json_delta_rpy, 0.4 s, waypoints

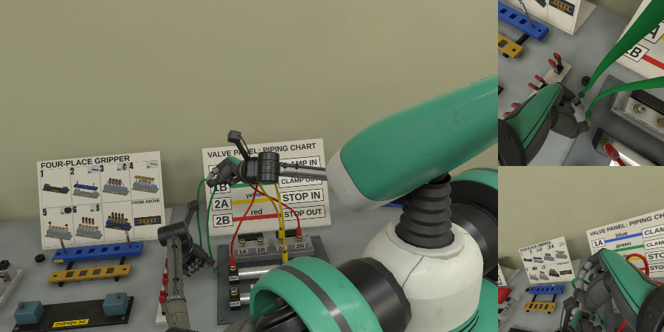R 607 60 1171, 53 66 -53, 78 -63 0, 0, tips 18 36 107, 19 51 109, 7 44 66, -10 42 58, -22 40 53. L 592 96 909, -23 -62 -75, -83 -28 48, 13, tips 15 -27 124, 15 -66 126, 7 -43 74, -10 -40 66, -22 -40 59. Base. Camera -236 436 1673, 76 -46 -45, -54 -84 -6

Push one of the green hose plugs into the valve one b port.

{"right": {"position": {"x": -0.4, "y": -0.4, "z": 0.7}, "rotation": {"roll": -0.5, "pitch": 0.2, "yaw": -0.4}, "thumb": {"thumb_x": -0.8, "thumb_y": 4.9, "thumb_z": -2.0}, "index": {"index_x": 1.0, "index_y": -5.9, "index_z": -3.8}, "middle": {"middle_x": 0.0, "middle_y": 0.1, "middle_z": 0.2}, "ring": {"ring_x": -0.3, "ring_y": 0.9, "ring_z": -0.5}, "little": {"little_x": 1.1, "little_y": 0.3, "little_z": -0.1}}, "left": {"position": {"x": -2.9, "y": -11.8, "z": -17.8}, "rotation": {"roll": 0.1, "pitch": -0.3, "yaw": 0.0}, "thumb": {"thumb_x": 0.0, "thumb_y": -0.1, "thumb_z": 0.0}, "index": {"index_x": -0.1, "index_y": -0.3, "index_z": 0.0}, "middle": {"middle_x": -0.1, "middle_y": 0.3, "middle_z": -0.2}, "ring": {"ring_x": 0.0, "ring_y": -0.9, "ring_z": 0.0}, "little": {"little_x": 0.3, "little_y": 0.1, "little_z": -0.6}}, "base": {"forward": -0.3, "left": 0.1, "turn_left": 0.0}}
